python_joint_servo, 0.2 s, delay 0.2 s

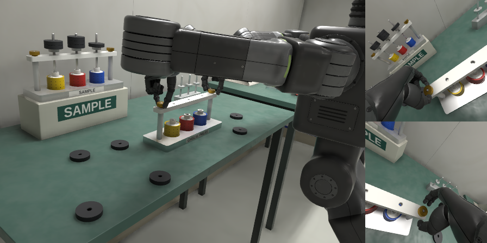R joints 92 40 -90 119 53 -91 91, 466 -132 996, 1 -1 -100, 98 -20 1, 46, tips 15 16 124, 23 77 125, 7 77 125, -10 40 66, -21 39 59. L joints 97 50 -96 121 57 -75 76, 467 163 998, 0 0 -100, -100 2 0, 11, tips 11 -29 124, 18 -65 126, 6 -44 69, -10 -42 61, -22 -41 55. Torso joints 310. Base. Camera -119 847 1272, 55 -76 -35, -79 -61 9
right.servo_j([1.605, 0.698, -1.577, 2.082, 0.917, -1.580, 1.582])
right.gripper.move(0.046)
right.move_thumb(0.015, 0.016, 0.124)
right.move_index(0.023, 0.077, 0.125)
right.move_middle(0.007, 0.077, 0.125)
right.move_ring(-0.010, 0.040, 0.066)
right.move_little(-0.021, 0.039, 0.059)
left.servo_j([1.697, 0.864, -1.674, 2.109, 0.990, -1.314, 1.321])
left.gripper.move(0.011)
left.move_thumb(0.011, -0.029, 0.124)
left.move_index(0.018, -0.065, 0.126)
left.move_middle(0.006, -0.044, 0.069)
left.move_ring(-0.010, -0.042, 0.061)
left.move_little(-0.022, -0.041, 0.055)
torso.move(0.310)
base.move(0.000, 0.000, 0.000)

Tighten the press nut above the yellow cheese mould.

right.servo_j([1.605, 0.698, -1.577, 2.081, 0.918, -1.579, 1.581])
right.move_index(0.023, 0.077, 0.126)
right.move_middle(0.006, 0.077, 0.125)
right.move_little(-0.021, 0.040, 0.059)
left.servo_j([1.697, 0.864, -1.675, 2.107, 0.991, -1.312, 1.319])
left.gripper.move(0.000)
left.move_thumb(0.008, -0.049, 0.122)
left.move_index(0.023, -0.046, 0.121)
left.move_middle(0.006, -0.045, 0.069)
left.move_ring(-0.010, -0.042, 0.062)
left.move_little(-0.021, -0.041, 0.055)
